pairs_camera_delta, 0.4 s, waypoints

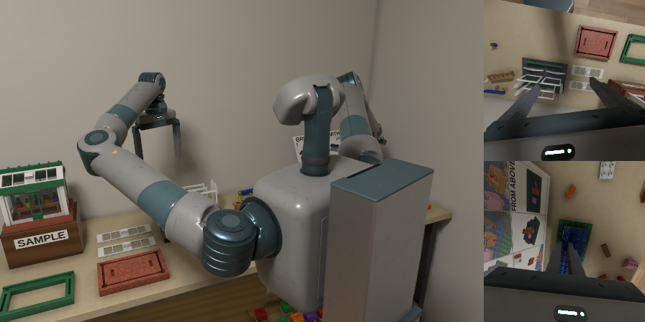R 559 112 1680, 3 94 35, 38 31 -87, 14. L -282 -7 1288, 2 94 35, -78 24 -58, 128. Base. Camera 1561, -2 -94 -35

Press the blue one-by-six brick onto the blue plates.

R: position x=+1 y=+13 z=+4 rotation rx=-0.1 ry=-0.1 rz=+0.2 grip=-14 | L: position x=+0 y=+0 z=+1 rotation rx=-0.1 ry=+0.0 rz=+0.0 | base forward=+0 left=+0 turn_left=+0.0
